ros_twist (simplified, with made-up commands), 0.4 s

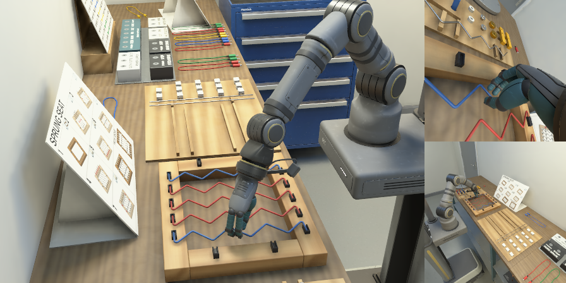R 486 325 48, 5 -7 -100, 64 77 -2, 12, tips 13 27 104, 21 51 105, 6 52 105. Base. Camera 636 1123 743, -10 -85 -51, -99 13 -2

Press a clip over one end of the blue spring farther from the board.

twist: {linear: {x: 0.003, y: -0.064, z: 0.054}, angular: {x: 0.00, y: 0.00, z: -0.02}}
gripper: {position: 0.012}
thumb: {thumb_x: 0.000, thumb_y: 0.000, thumb_z: 0.000}
index: {index_x: 0.000, index_y: 0.000, index_z: 0.000}
middle: {middle_x: 0.000, middle_y: 0.000, middle_z: 0.000}
cmd_vel: {linear: {x: 0.000, y: 0.000}, angular: {z: 0.000}}
